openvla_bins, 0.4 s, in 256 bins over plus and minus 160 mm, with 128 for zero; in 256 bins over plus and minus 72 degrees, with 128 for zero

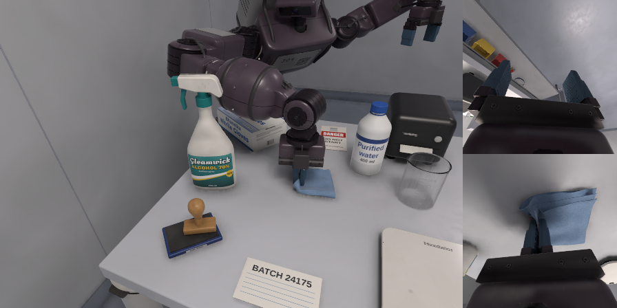R 160 54 643, 7 83 55, 98 5 -21, 3. L 648 -397 939, 7 83 55, 93 -25 26, 94. Camera 422, -7 -83 -55

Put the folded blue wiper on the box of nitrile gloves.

129 125 126 128 128 128 12 128 128 128 128 128 128 255
